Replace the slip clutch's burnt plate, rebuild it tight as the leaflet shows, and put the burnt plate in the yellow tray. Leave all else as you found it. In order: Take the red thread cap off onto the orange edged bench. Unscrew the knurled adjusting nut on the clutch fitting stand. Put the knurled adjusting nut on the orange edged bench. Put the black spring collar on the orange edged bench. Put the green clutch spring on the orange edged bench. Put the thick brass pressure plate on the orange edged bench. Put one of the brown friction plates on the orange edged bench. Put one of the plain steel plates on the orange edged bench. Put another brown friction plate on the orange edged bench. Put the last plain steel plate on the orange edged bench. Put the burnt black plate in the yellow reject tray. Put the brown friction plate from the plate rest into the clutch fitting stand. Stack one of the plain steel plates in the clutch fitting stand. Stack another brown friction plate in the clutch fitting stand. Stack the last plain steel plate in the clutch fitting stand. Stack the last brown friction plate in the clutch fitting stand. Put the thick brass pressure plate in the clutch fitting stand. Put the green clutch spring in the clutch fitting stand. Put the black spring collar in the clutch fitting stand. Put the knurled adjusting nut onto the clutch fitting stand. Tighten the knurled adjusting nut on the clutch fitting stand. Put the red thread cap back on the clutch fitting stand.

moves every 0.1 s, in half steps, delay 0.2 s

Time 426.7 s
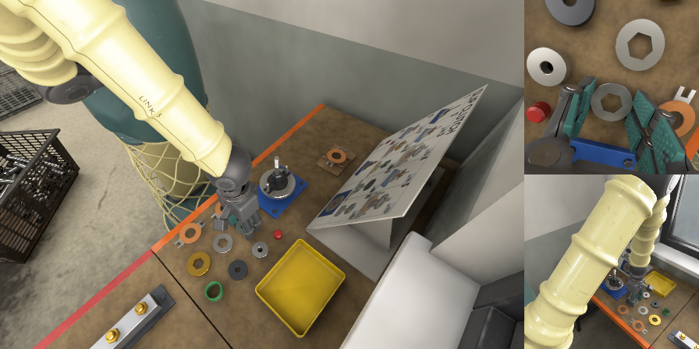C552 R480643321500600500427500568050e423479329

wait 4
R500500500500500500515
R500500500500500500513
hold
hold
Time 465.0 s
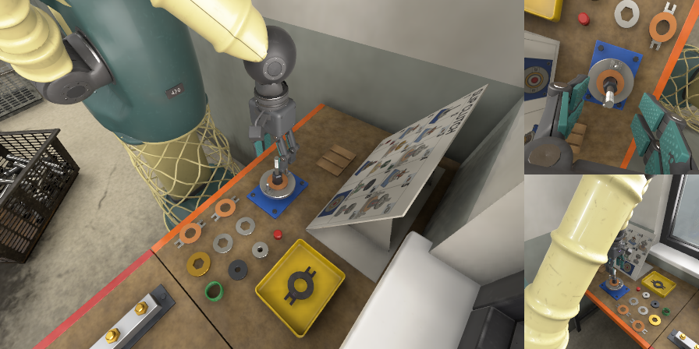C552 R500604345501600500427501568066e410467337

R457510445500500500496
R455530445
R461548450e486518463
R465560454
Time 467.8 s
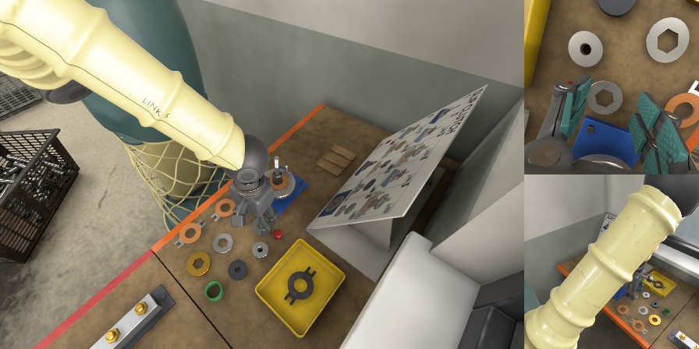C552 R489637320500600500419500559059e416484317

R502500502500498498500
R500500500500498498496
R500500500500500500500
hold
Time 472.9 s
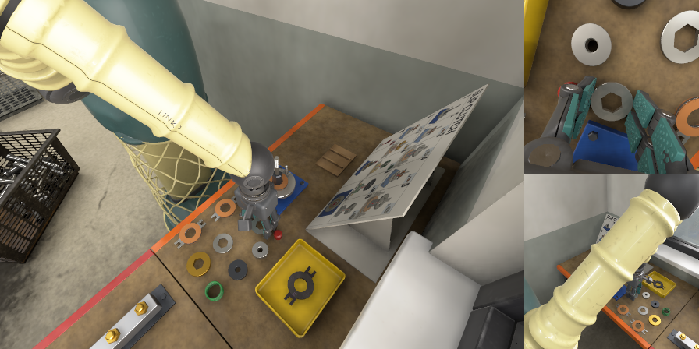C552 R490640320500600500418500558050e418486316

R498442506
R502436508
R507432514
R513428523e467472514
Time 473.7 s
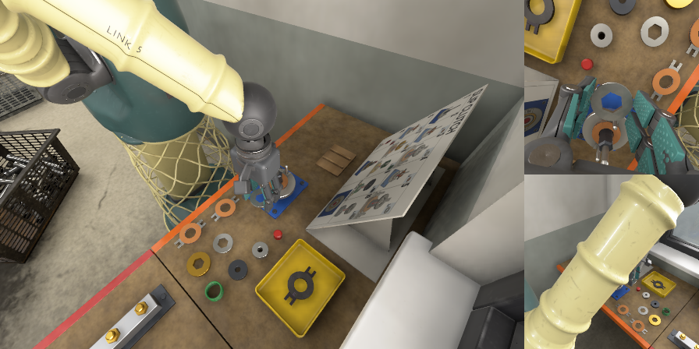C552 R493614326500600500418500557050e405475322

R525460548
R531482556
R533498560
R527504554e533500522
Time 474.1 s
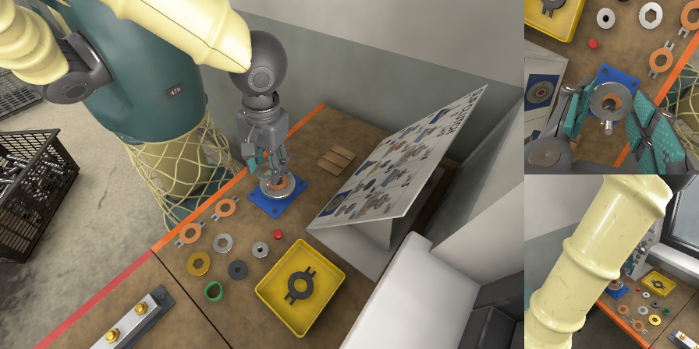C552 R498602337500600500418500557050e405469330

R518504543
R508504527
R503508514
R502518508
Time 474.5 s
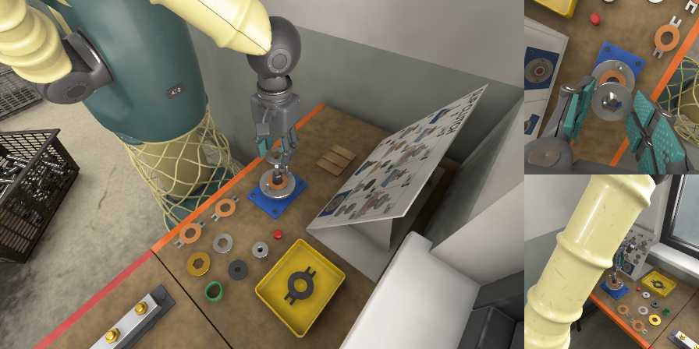C552 R503603347500600500418500557050e411469334

R500528504
R498532502
R498534500
R500534500
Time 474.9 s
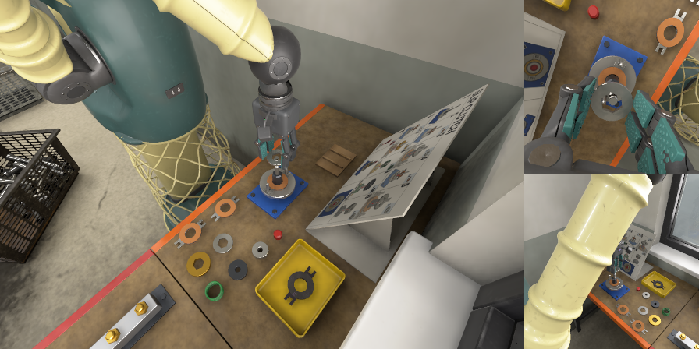C552 R503608348500600500418500558050e414471335

R500534500
R500532500
R498528500
R500522500
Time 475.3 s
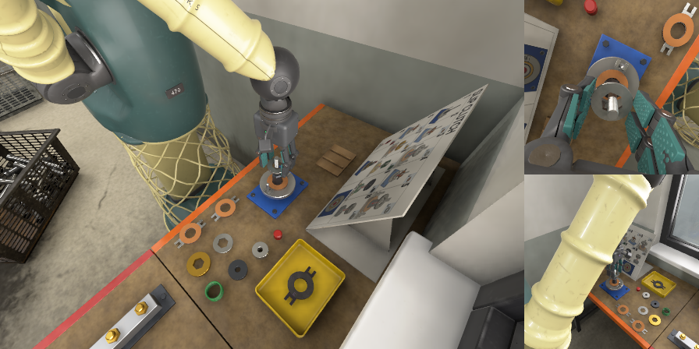C552 R503615348500600500418500557050e418472334

R500514500
hold
R500500500
hold
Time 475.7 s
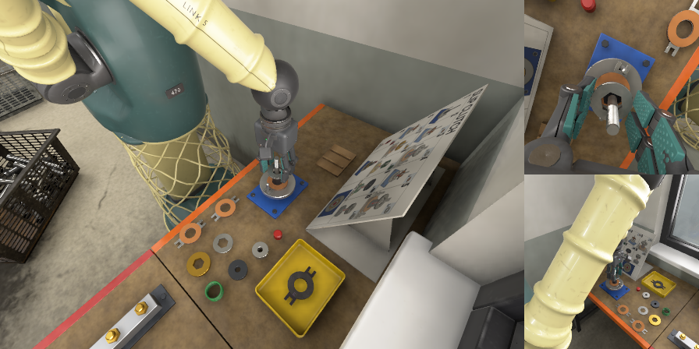C552 R503619348500600500418500557050e421474334

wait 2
R500502502
R500504502
R500506502
R500508502
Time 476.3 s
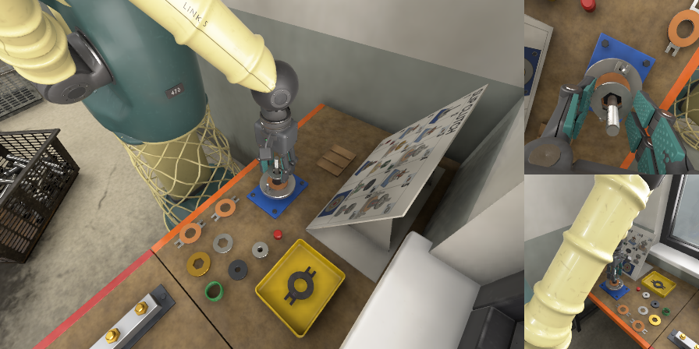C552 R503620348500600500418500557050e422474334

R500508500
R500506500
R500504500
R500504500
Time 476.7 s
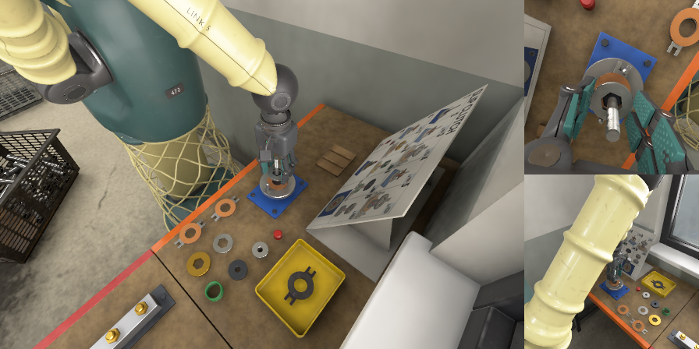C552 R503622348500600500418500557050e423475334

R500504500
R500504502
R500504502
R500504502
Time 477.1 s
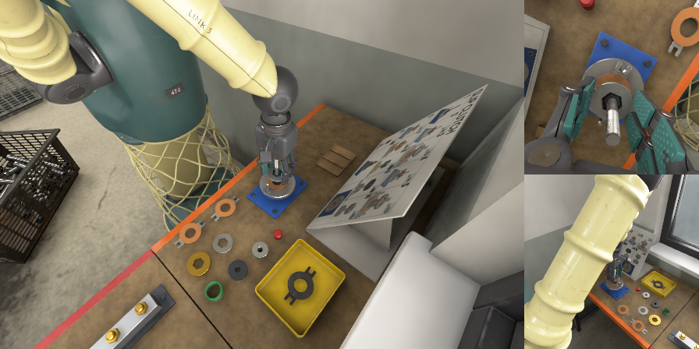C552 R503622348500600500418500558050e423475334

R502502502
R502502502
R502504502
R502498502
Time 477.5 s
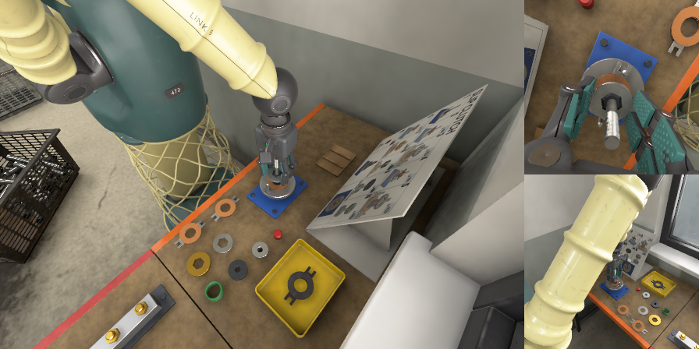C552 R503623348500600500418500558050e424476335

hold
hold
hold
hold
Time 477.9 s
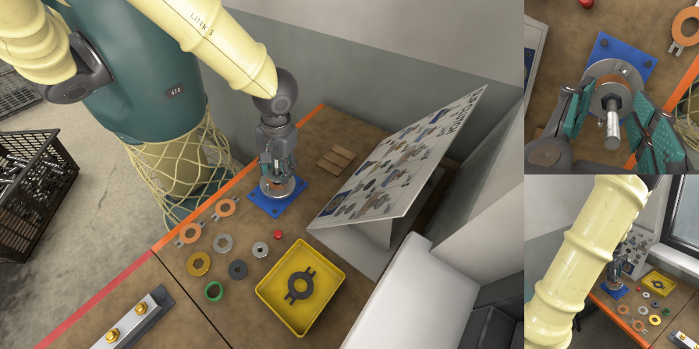C552 R503623348500600500418500558050e424476335

hold
R502500502
hold
R500502502
R500506502
R500508502
R500506502
R502508500
R500510500
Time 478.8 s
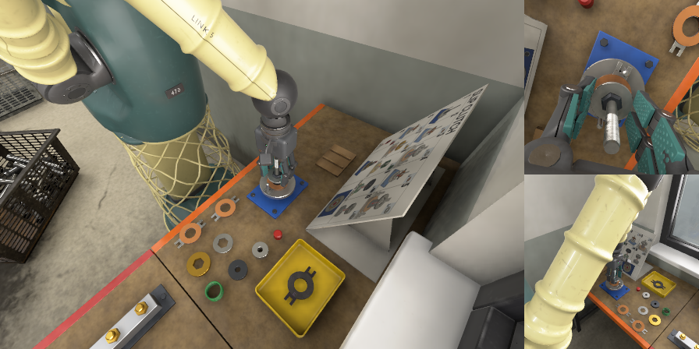C552 R503624348500600500418500558050e425476335

R500510500
R500508500
R500508500
R500506500
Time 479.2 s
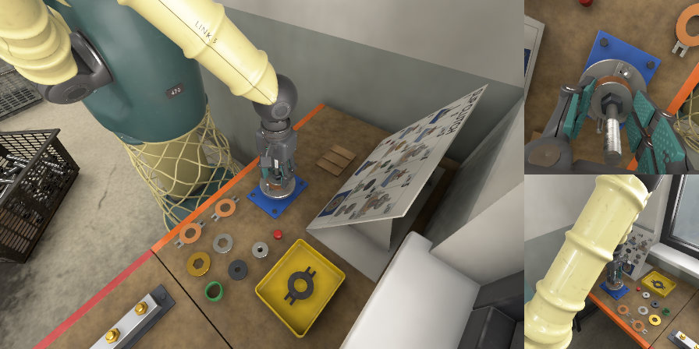C552 R503627348500600500418500557050e426477334

R500506500
R500504502
R500504502
hold
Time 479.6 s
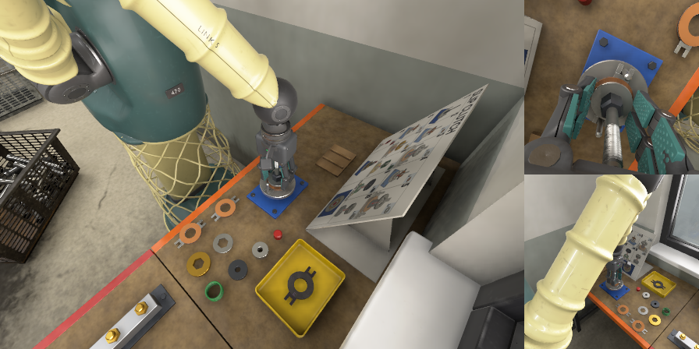C552 R503628348500600500418500557050e427478334

R500502500
hold
hold
R500500502
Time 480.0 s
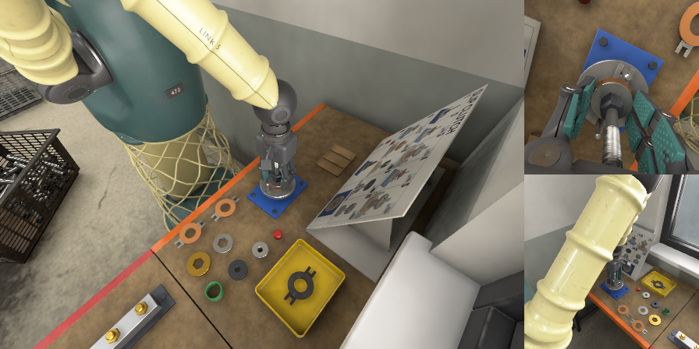C552 R503629348500600500418500557050e428478335

hold
hold
R500502500
hold
R500502500
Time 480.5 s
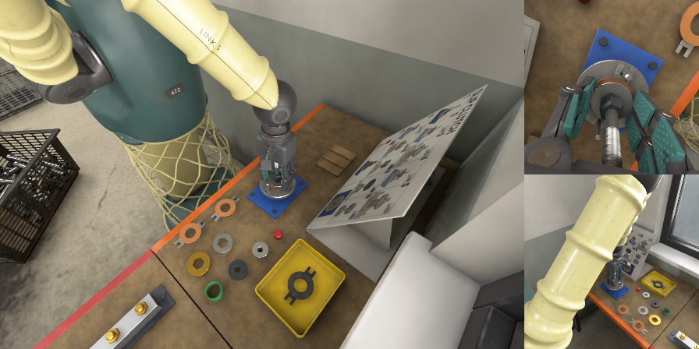C552 R503629348500600500418500557050e428478335

R500502502
R500502502
R500502500
R500504500
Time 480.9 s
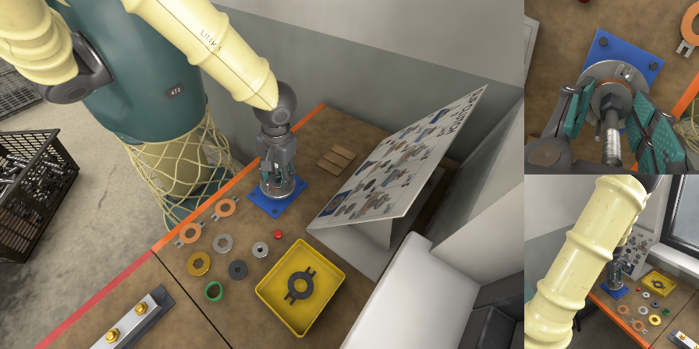C552 R503630348500600500418500557050e428478335

hold
R500506502
hold
R500500500
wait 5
R500500500500500500515
R500500500500500500513
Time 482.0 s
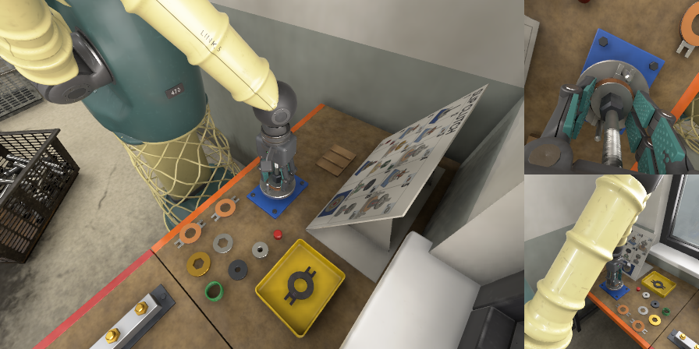C552 R503630348500600500418500557050e428478335

hold
hold
hold
hold
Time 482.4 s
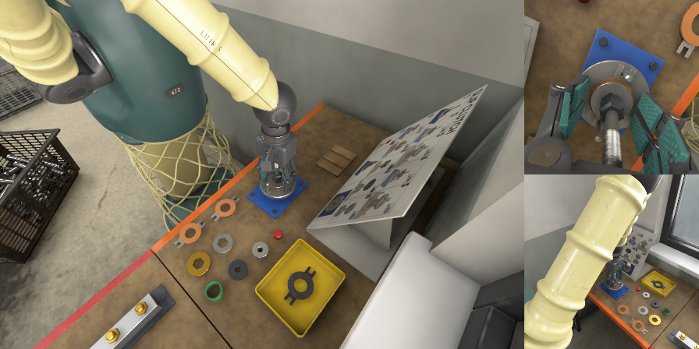C552 R503630348500600500418500557063e428478335

hold
R500496500
R500494500
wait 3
R500492500
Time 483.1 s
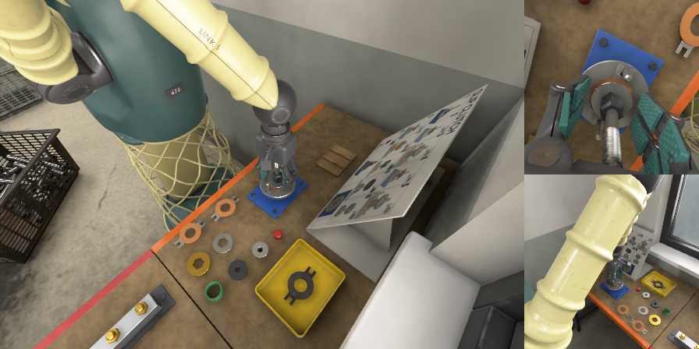C552 R503629348500600500418500557063e428478335

R498480500
R498466500
R498454502
R500446502
R500446500
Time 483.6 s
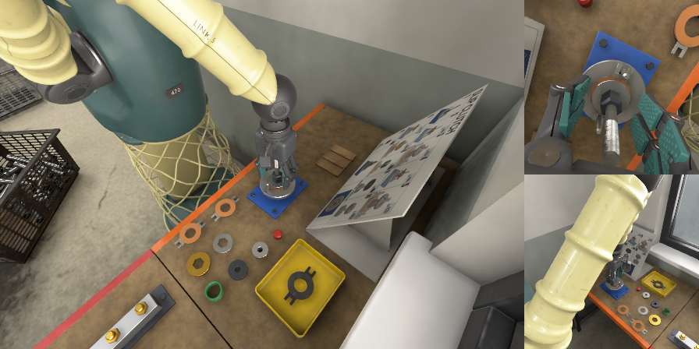C552 R502623348500600500418500558063e423475335

R500442500
R500442500500502500500
R492448498500506500500
R480458495500512502504
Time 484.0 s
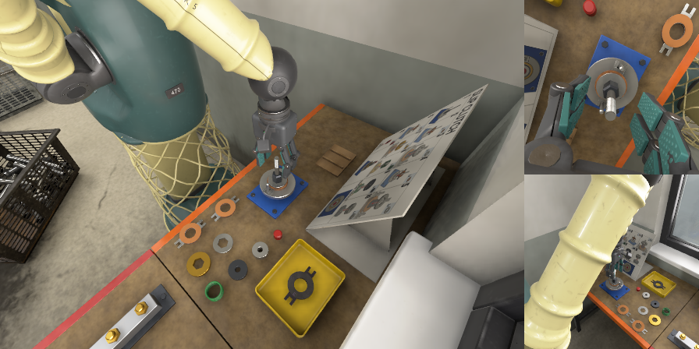C552 R502611348500600500418500558063e414470336

R467474488500516502500
R453490483500516500500
R441506479500510500500
R433520478500506500500
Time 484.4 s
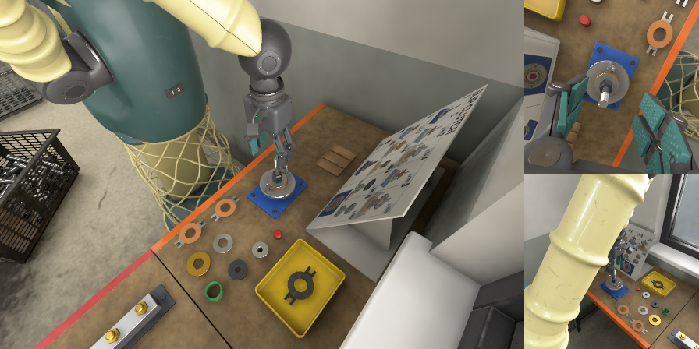C552 R498603346500600500423500564067e408466337

R431536478
R433548478
R437556480e491508479
R439558480
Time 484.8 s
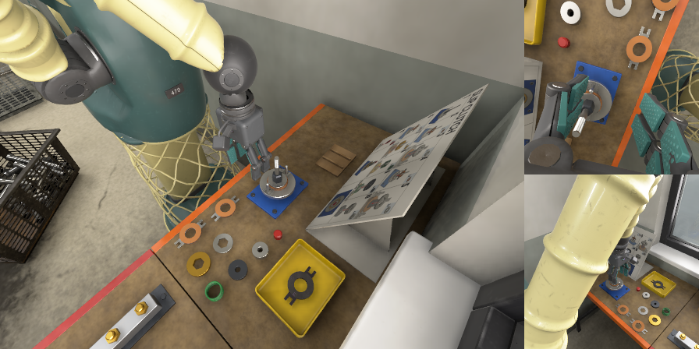C552 R484608341501600500427501568067e399464336

R445560479
R451560481
R465558488
R478554493
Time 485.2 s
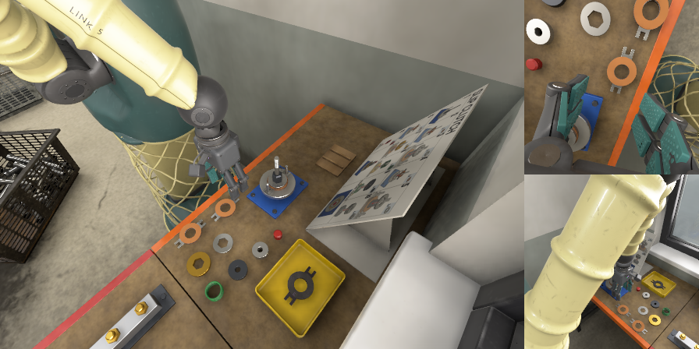C552 R470621337501600500427500568067e399466332

R490548495
R498540500
R498528500
R498516500
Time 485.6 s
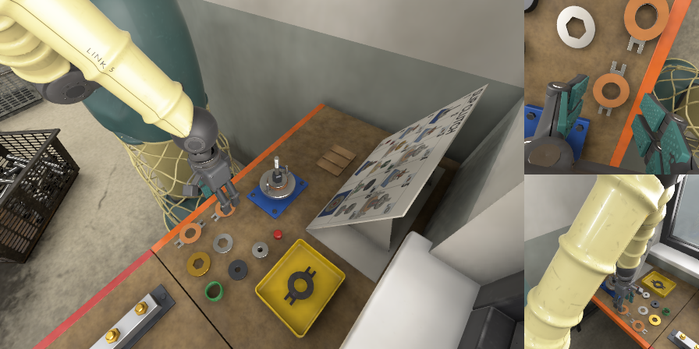C552 R465634335500600500427500568067e409470331

hold
R500502500
hold
hold
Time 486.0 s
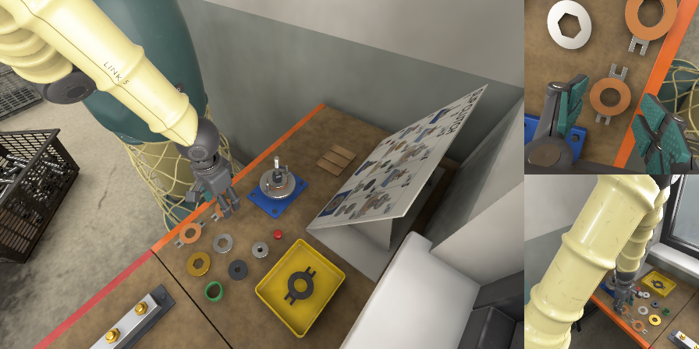C552 R465637335500600500427500568067e412471331

R502502502
R502506502
R502512500
R502516500
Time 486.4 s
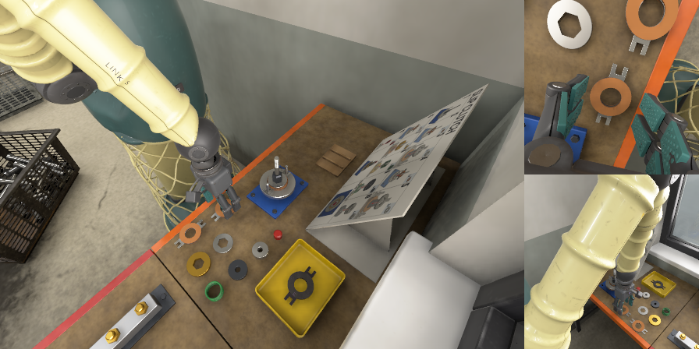C552 R465638335500600500427500568067e412471331

R502518500
R502516500
R500512500
R502508500
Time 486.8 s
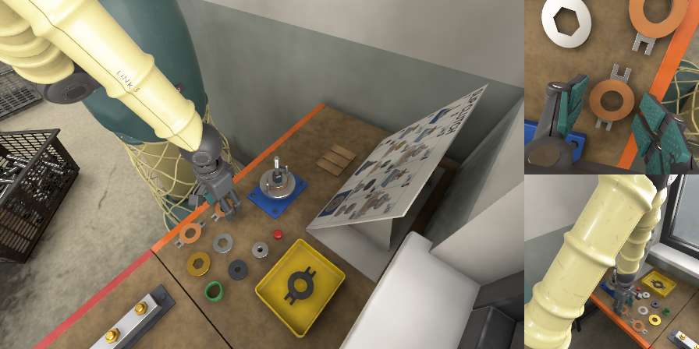C552 R465642335500600500427500568067e417474332

hold
hold
R500498502500500500481
hold
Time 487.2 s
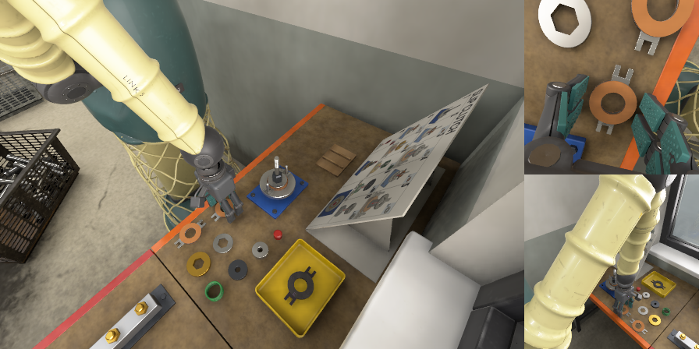C552 R466643335500600500427500568067e418474332

R500500500
hold
hold
hold
R500500500500500500504
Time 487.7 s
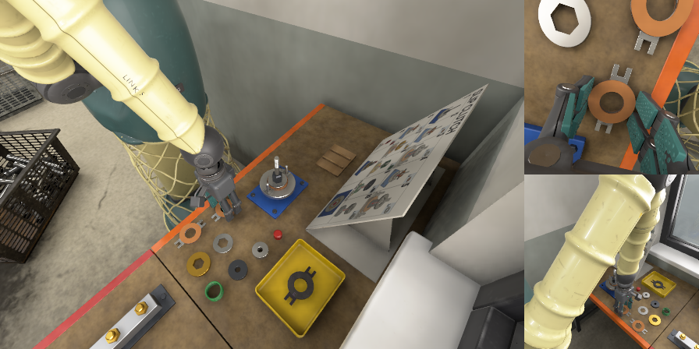C552 R465643335500600500427500568055e418474332

hold
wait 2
R500498500
R500492500
R500480502
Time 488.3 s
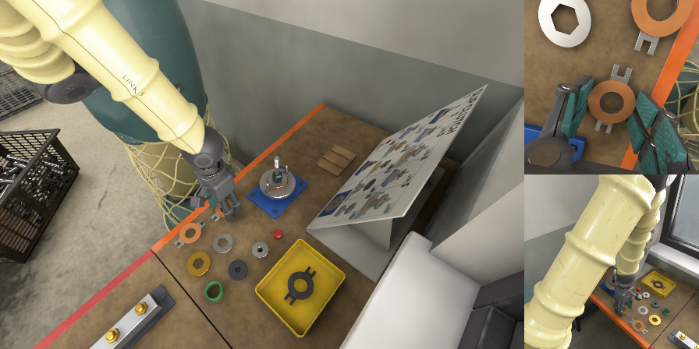C552 R465643335500600500427500568055e418474332

R498466502
R500454502
R504446502
R510442503
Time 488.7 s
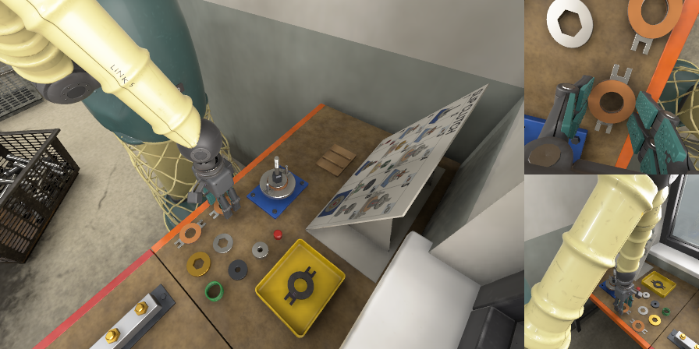C552 R465636335500600500427500568055e411471332

R516438505
R527436512
R539436516
R549438517
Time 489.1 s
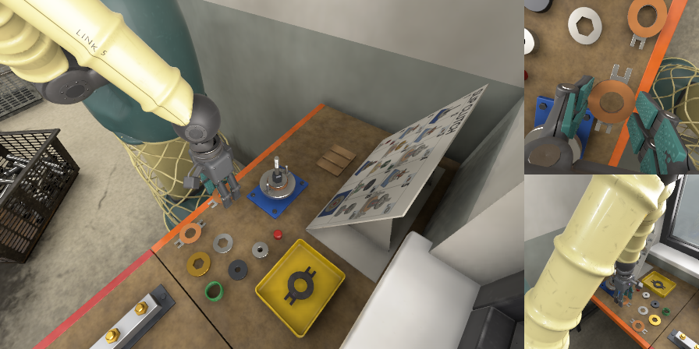C552 R469622336500600500427500568055e400466332

R555438519
R557442519
R557448521
R561460522e518504505
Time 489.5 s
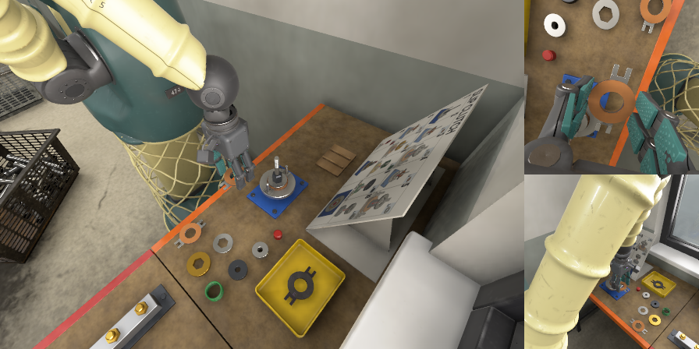C552 R479610340500600500427500568055e397464335

R563474522
R561486520
R557494519
R549498517
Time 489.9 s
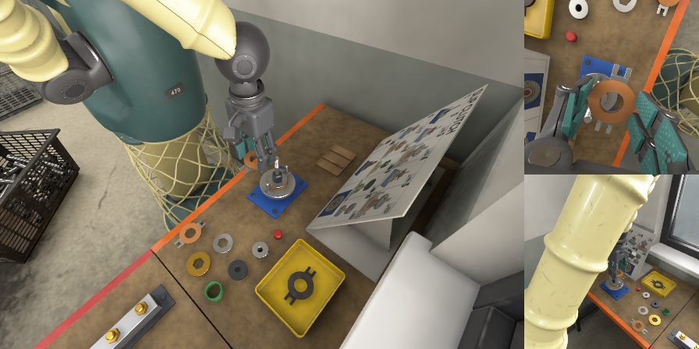C552 R492602344500600500427500568055e402464337

R537502514
R521508509
R512514507
R504522502
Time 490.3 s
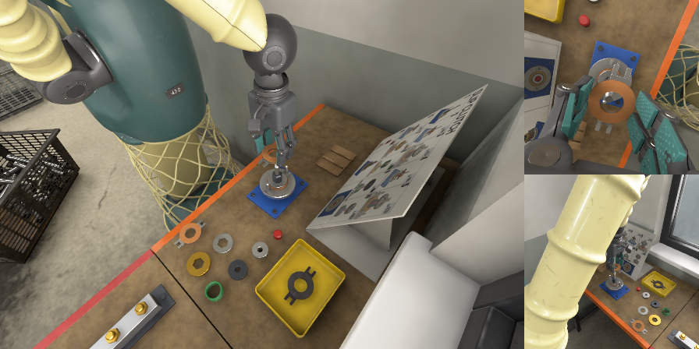C552 R502603348500600500427500568055e411467339

R500528500
R498532500
R500532500
R500534500
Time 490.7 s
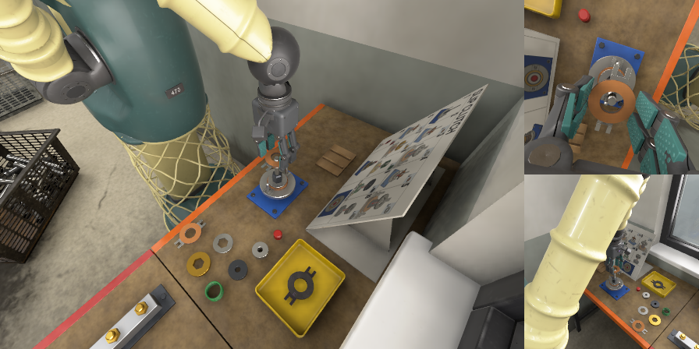C552 R503608348500600500427500568055e414468339

R500536500
R500534500
R500528500
R500520500
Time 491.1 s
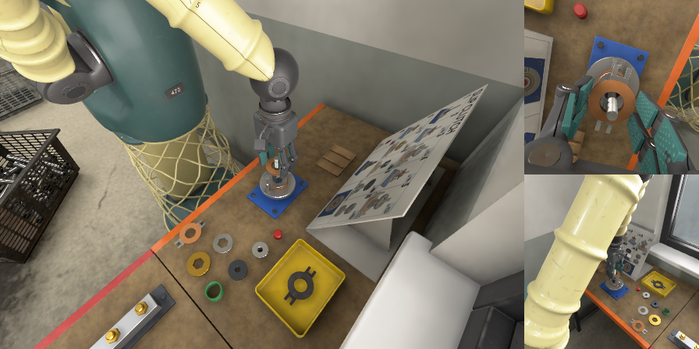C552 R503616348500600500427500568055e419471338

R500514500
R500508500
hold
hold
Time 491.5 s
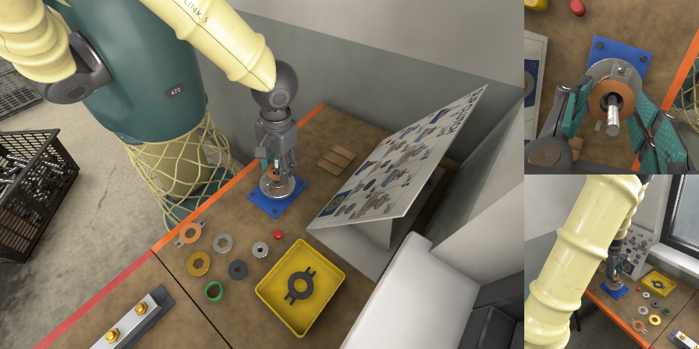C552 R503620348500600500427500568055e423473338

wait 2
R500502502
hold
R498504500
R498504500
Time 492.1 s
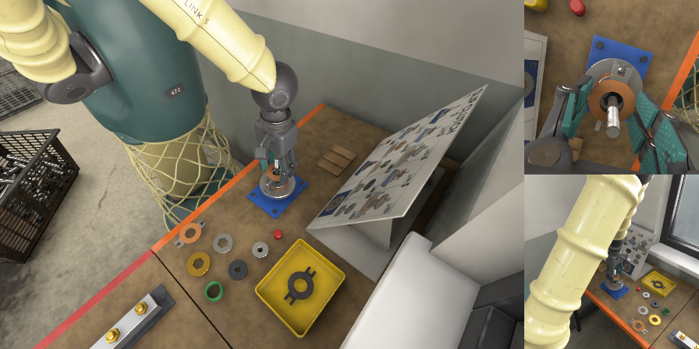C552 R503620348500600500427500568055e423473338

R500504500
R500502500
R500502500
hold
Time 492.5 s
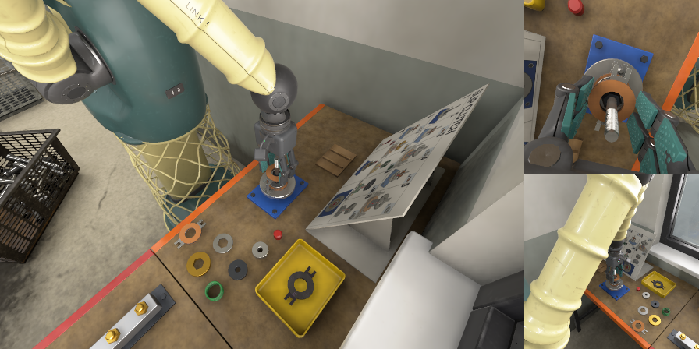C552 R503621348500600500427500568055e424473338

hold
R500502500
hold
R500504500
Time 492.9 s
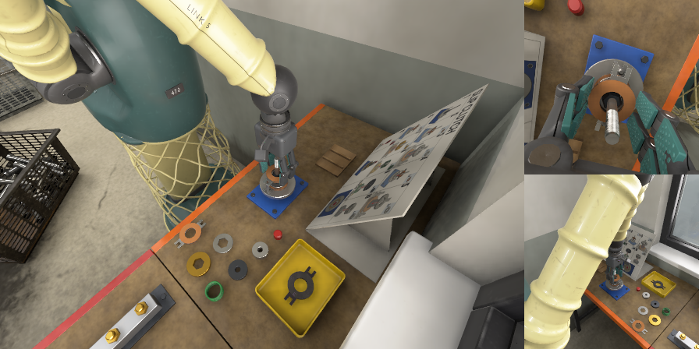C552 R503622348500600500427500568055e424473338

R500506500
R500508500
R500508500
R500508500
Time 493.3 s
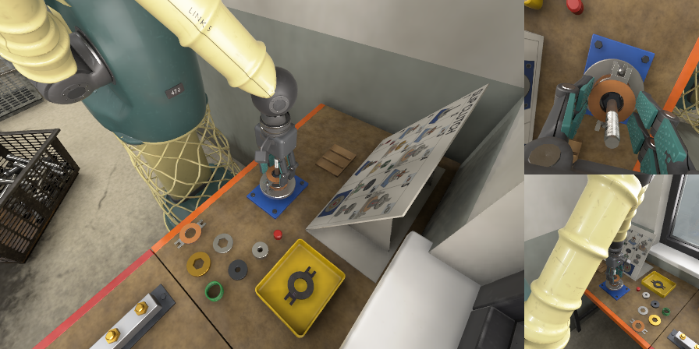C552 R503623348500600500427500568055e424474338

R500508500
R498508500
R498508500
R500508500
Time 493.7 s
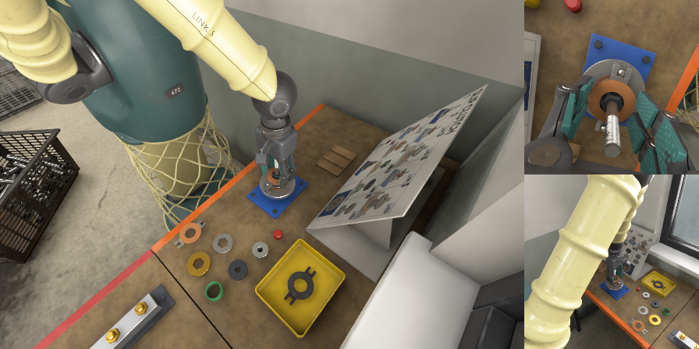C552 R502625348500600500427500568055e426475338

R500508500
R500506500
R500504500
R500502500
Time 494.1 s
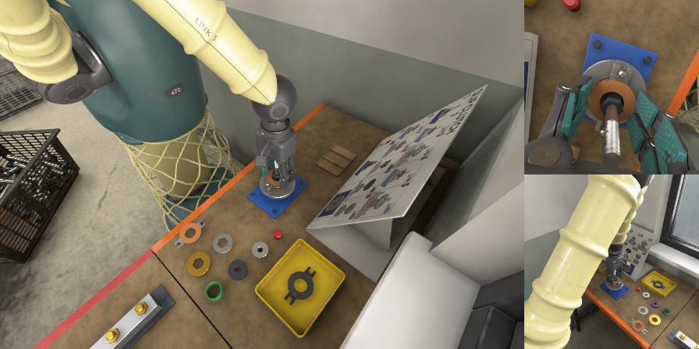C552 R502627348500600500427500568055e427475338

R500502500
R500502500
R500504500
hold
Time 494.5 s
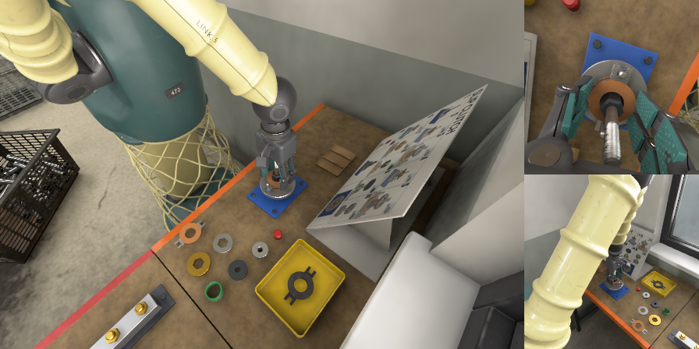C552 R502627348500600500427500568055e428476338

R500502500
hold
R500502500
hold
R500502500
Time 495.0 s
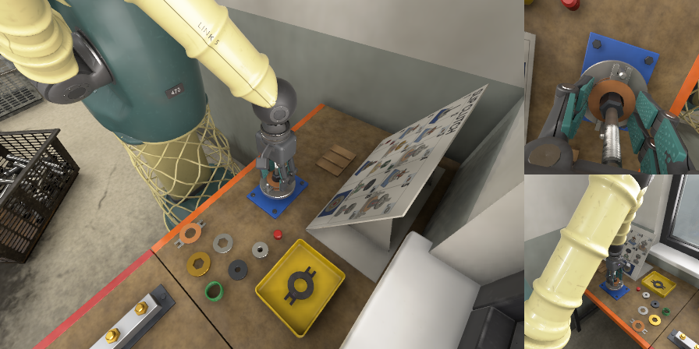C552 R502628348500600500427500568055e428476338

hold
R500504500
hold
R500500500
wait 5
R500500500500500500514
R500500500500500500512
hold
hold
